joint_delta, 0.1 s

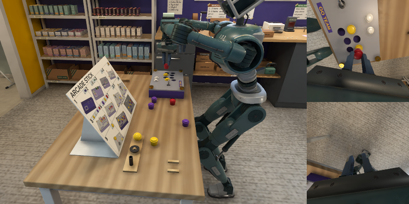R joints 113 95 -102 124 -85 100 83, 310 -409 123, 0 0 -100, -79 -61 0, 25. L joints 108 6 -99 88 -71 84 -36, 417 -48 141, -1 1 -100, 90 -43 -1, 24. Torso joints 326. Base. Camera 378 1232 572, 8 -87 -49, -100 -10 0

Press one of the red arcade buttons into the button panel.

R500500500500500499500500 L484435484451494476511477 B500500500
